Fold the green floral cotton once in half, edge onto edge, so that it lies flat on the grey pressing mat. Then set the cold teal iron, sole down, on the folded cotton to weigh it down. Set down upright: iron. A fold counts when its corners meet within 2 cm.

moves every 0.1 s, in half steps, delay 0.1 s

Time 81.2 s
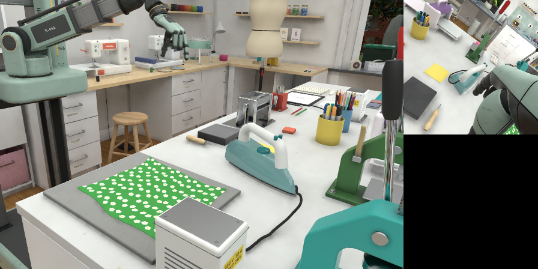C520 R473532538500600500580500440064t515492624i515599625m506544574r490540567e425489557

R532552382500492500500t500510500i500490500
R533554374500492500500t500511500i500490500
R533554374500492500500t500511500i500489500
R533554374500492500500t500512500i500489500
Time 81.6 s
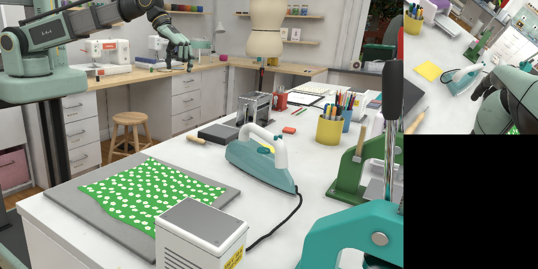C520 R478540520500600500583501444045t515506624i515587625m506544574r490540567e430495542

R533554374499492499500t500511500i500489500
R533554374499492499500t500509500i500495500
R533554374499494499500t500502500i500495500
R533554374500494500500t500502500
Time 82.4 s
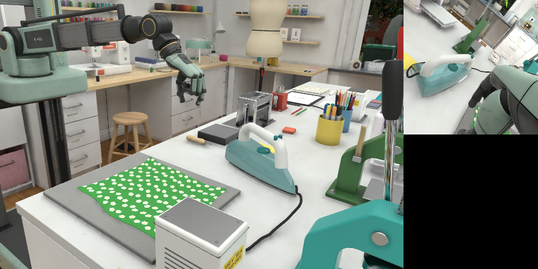C520 R489558479499600500587501451020t516522624i516570624m506544574r490540566e442509505

R533554374499494499500t499497501i499505501m500500501r500500501
R533554374500494500500
R530550383500494500500
R528544397500494500500i500501500
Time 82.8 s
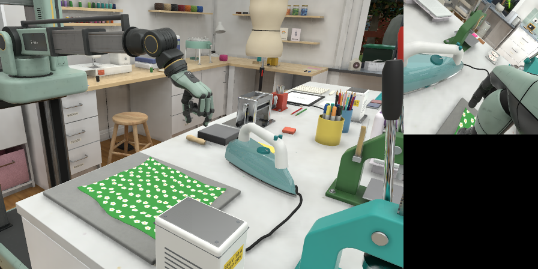C520 R495567459500600500589500455023t515521624i515573625m506544574r490540566e448517485

R520532426
R510518457
R504508481499498499500
hold
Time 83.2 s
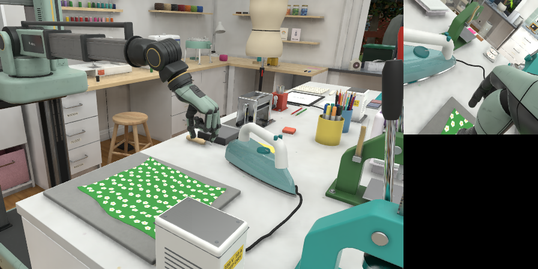C520 R498572447500600501590501457024t515520624i515573625m506544575r490540566e452522472

hold
R500498500
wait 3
R499496501
hold
hold
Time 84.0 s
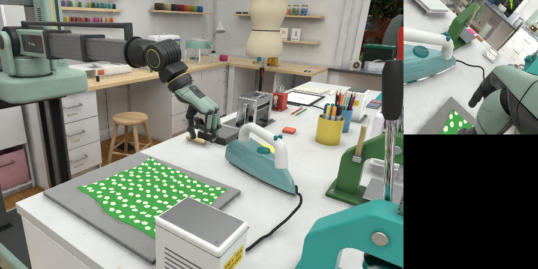C520 R498572447500600500590500457024t515520624i515573625m506544575r490540566e452523471

hold
R503504497
R511528491
R525558482
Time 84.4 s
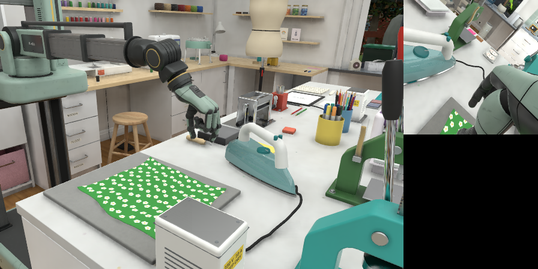C520 R498573447500600500590500457024t515520624i515573625m506544575r490540566e452522471

R537590475
R546608469
R541606470
R536590473
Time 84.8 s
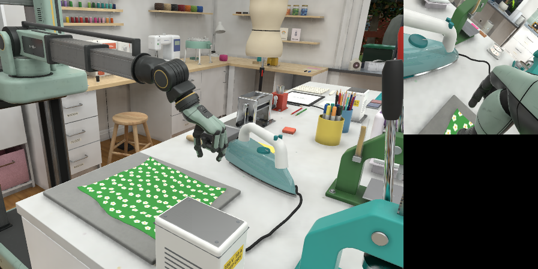C520 R504587443500600500590500457024t515520624i515573625m506544575r490540566e457533468

R522556482
R511528491
R503508497
hold
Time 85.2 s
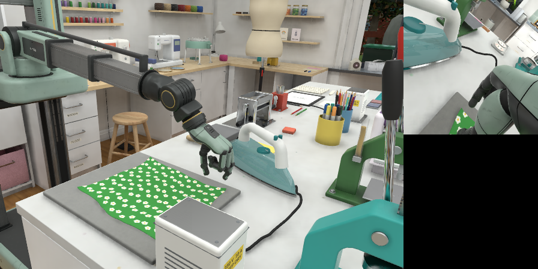C520 R508596441500600500590500457024t515520624i515573625m506544575r490540566e462543464

hold
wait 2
R500510500
R499520501
R499528501
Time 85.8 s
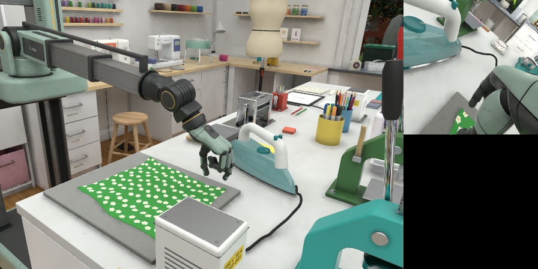C520 R507597441500600500590500457024t515520624i515573625m506544575r490540566e462544464

R496530502
R497528500
R497526500
hold
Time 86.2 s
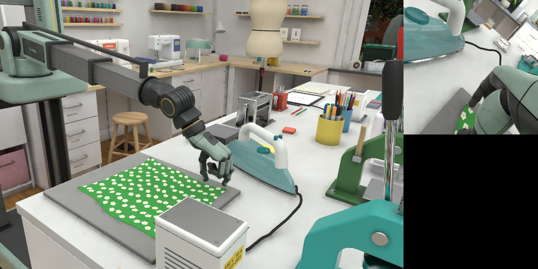C520 R507601441500600500590500457024t515520624i515573625m506544575r490540566e461548465

hold
R500502500
hold
hold
hold
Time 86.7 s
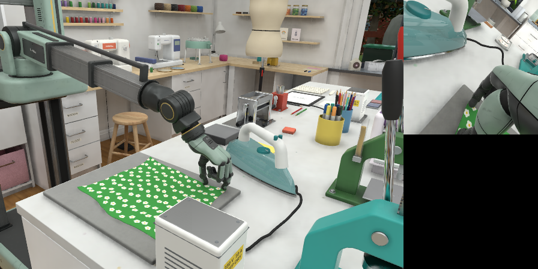C520 R507604441500600500590500457024t515520624i515573625m506544575r490540566e461550465

R497498500t500502500i500499500
R494498503t500505500i500496500
R493498502t500505500
R492498503t500505500i500496500
R493500502t500504500i500496500
R493500504t500504500i500496500
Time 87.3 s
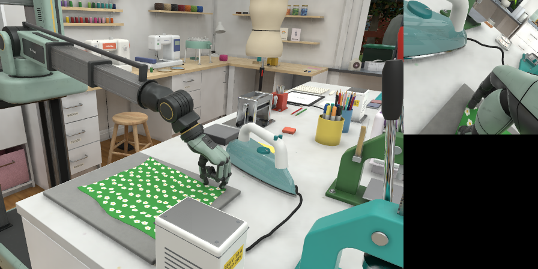C520 R506604441500600500590500457017t515525624i515570625m506544575r490540566e460550465

R494500503t500504500i500496500
R494498503t500504500i500495500
R493498502t500504500i500495500
R492498503t500504500i500495500
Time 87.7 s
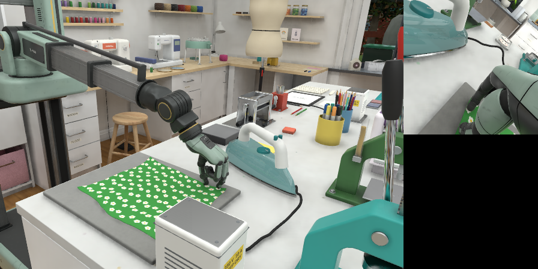C520 R505604442500600500590500457010t515530624i516565625m506544575r490540566e459550466

R492498503t500504500i500495500
R492498503t499504500i500495500
R493498502t500504500i501495500
R493500502t500505500i501495500
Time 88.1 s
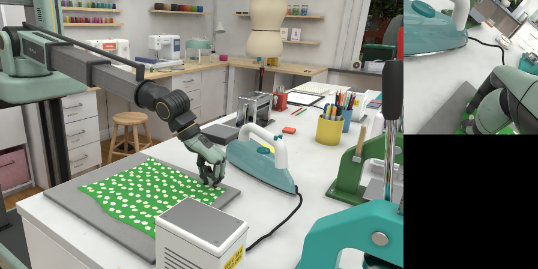C520 R504604442500600500590500457002t515534624i516559626m506544575r490540566e458550466

R494500503t500505500i501495500
R494500503t500505500i500495500
R496498502t500505500i500496500
Rt500505498i500494498m500500499r500500499
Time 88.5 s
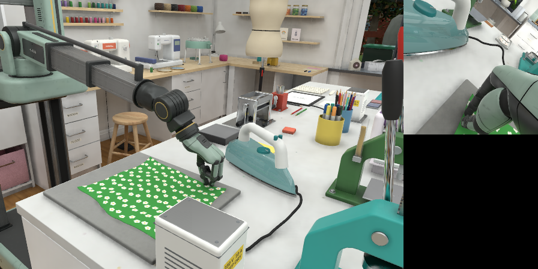C520 R503604443500600500590500457000t515540625i517554626m506544575r490540566e457550467

Rt501510496i502489496m500500497r500500497
Rt500505498i501494498
Rm500500497r500500497
Rm500500497r500500497
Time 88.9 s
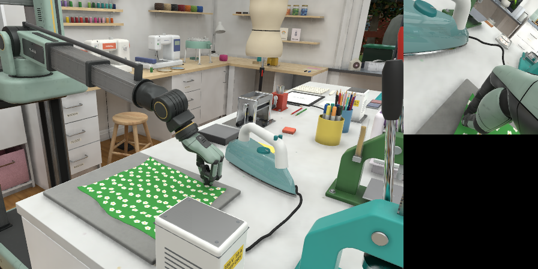C520 R503604443500600500590500457000t515541624i517552626m506544572r490540564e457550467

Rm500500497
Rr500501498
Ri501495499
Rm500500499
Rt501504498
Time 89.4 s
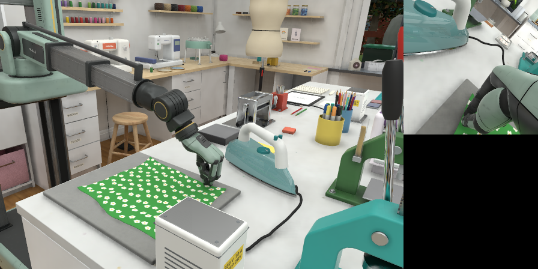C520 R503604443500600500590500457000t515541624i517552626m506544569r490541560e457550467

Ri501496498
R500492500
R500480500t500504499
R500468500t500504499
R500460500
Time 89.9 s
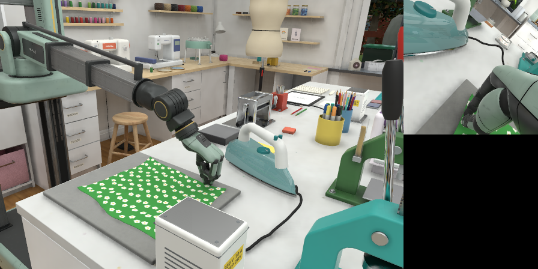C520 R503603443500600500590500457000t515541624i517552625m506544568r490541560e457549467

R499460499i500496499
R499464499
R499474499
Ri501496499
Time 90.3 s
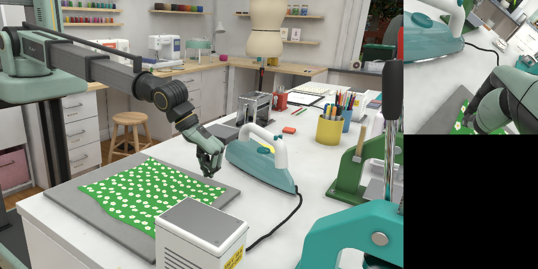C520 R503597443500600500590500457000t515541624i517552626m506544568r490541560e457544467

R500494500
hold
hold
R504502498t500501499i500499499m500500501r500500501
R507506496t500491500i499509501m500500503r500499503
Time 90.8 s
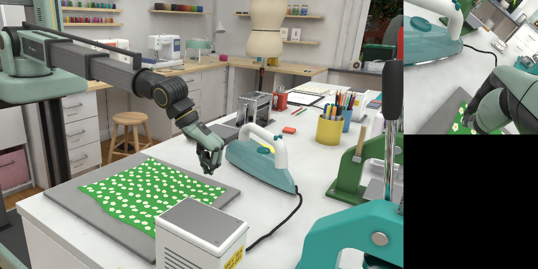C520 R503595443500600500590500457000t515541624i517552626m506544568r490541560e457542467

R511510494t500481500i498519501m500500505r500499505
R512512493t500479500i498522500m500500505r500499505
R512512493t500485500m500500502
R512512493t500494500m500500502
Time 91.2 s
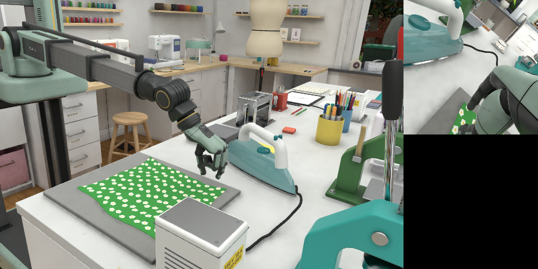C520 R504597442500600500590500457020t515523624i515571626m506544573r490540566e458543466

R511512494i500502500m500500501
R511512494
R510514495i500499500
R508516494
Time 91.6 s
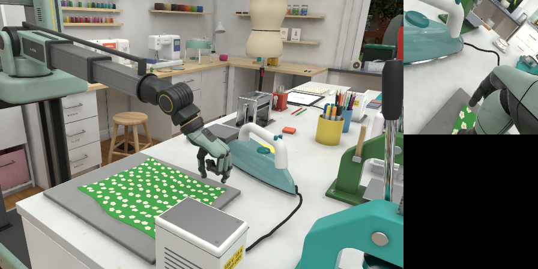C520 R506599441500600500590500457025t515519624i515575626m506543574r490540566e460545465

R506518497
R503520497
R501520499i500499500
R500520500
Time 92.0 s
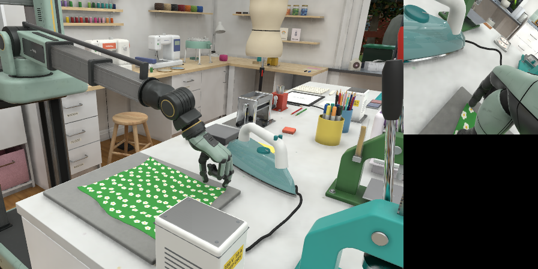C520 R507602441500600500590500457025t515519624i515575626m506543574r490540566e461548464

R500514500
hold
hold
R497502500t500501501i500497500
R496502502t500504501i500494500
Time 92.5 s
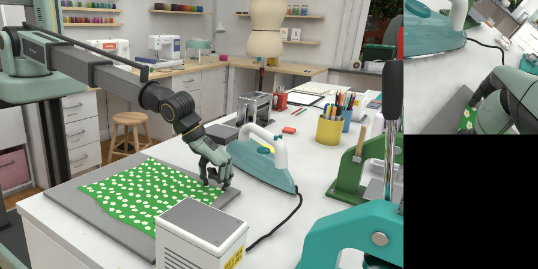C520 R507604441500600500590500457024t515519624i515574626m506543574r490540566e462550464

R493502502t500505500
R493502502t500506500i500494500
R493502502t500506500i500494500
R493502502i500493500
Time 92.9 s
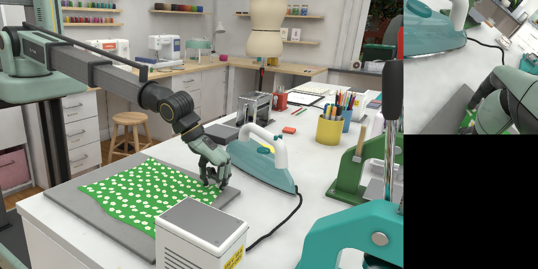C520 R507604441500600500590500457019t515523625i515569626m506543574r490540566e461550465

R492502503t500506499i500493499
Rt500507499i500493499
R493502502i501493500
R493500502
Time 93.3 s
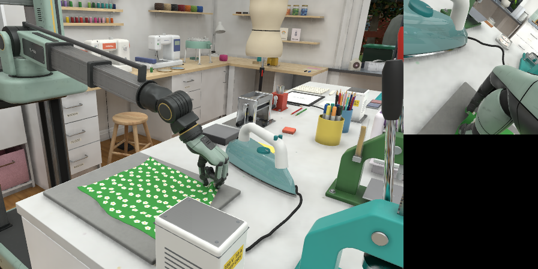C520 R505604442500600500590500457010t515528624i515562625m506543574r490540566e460550465

R493500502t500504500i500495500
R492502503t500504500i501493499
R492502503t500504500i501493499
R492500503t500504500i501494499
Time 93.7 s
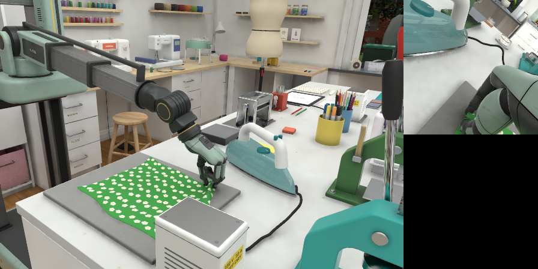C520 R505604442500600500590500457002t515533624i516556626m506544574r490540566e459550466

R493500502t500504500i501495499
R494500503t500504500i501495499
R496500502t500505500
Rt500505500i500498500
